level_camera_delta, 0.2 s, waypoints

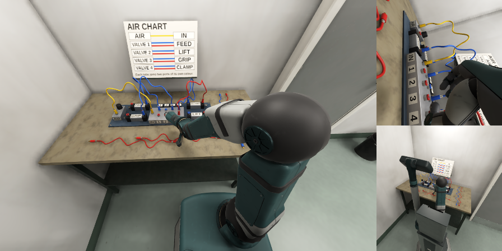R -80 523 504, 2 77 64, -78 -40 49, 18, tips 17 24 107, 17 70 108, 6 44 75. Base. Head 0 49. Camera 1473, 0 75 66, 100 0 0

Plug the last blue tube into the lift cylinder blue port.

R563506516491524517500t500500500i500500500m500500500 E500500
